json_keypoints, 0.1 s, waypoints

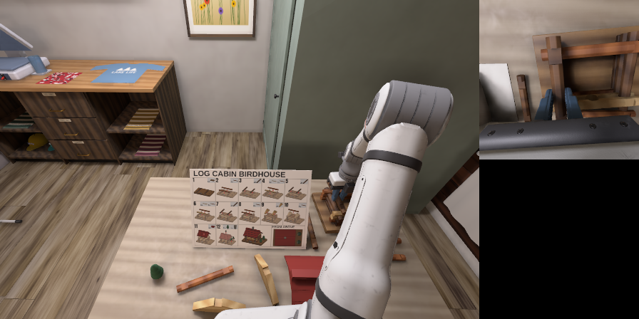R 526 -270 114, 0 0 -100, 0 -100 0, 19. Base. Head -4 42. Camera 8 145 793, 75 -5 -66, -6 -100 0
{"arm": {"points": [525.9, -270.2, 234.5, 526.2, -251.0, 114.5, 526.1, -289.9, 114.5]}, "base": [0.0, 0.0, 0.000], "head": [-0.063, 0.725]}

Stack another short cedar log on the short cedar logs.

{"arm": {"points": [526.1, -270.3, 219.3, 526.1, -255.6, 99.3, 525.6, -285.6, 99.3]}, "base": [-0.4, 0.1, -0.001]}
